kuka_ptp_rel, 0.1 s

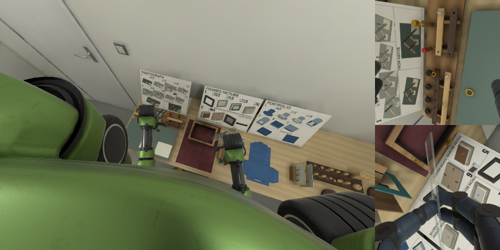R joints -26 -21 126 -17 -105 -17, 392 -119 253, 60 19 -78, 53 63 56, 0, tips 0 -6 144, 12 6 146, -12 7 146. L joints 21 -18 119 -3 -108 -22, 385 313 210, 53 -1 -85, -85 1 -53, 126, tips 0 75 145, 12 -74 147, -12 -74 147. Torso joints 818. Base. Camera 87 19 1017, 37 13 -92, 32 -95 0

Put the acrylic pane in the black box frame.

R: PTP_REL {A1 -2.80, A2 0.81, A3 -3.40, A4 1.19, A5 3.51, A6 7.02}
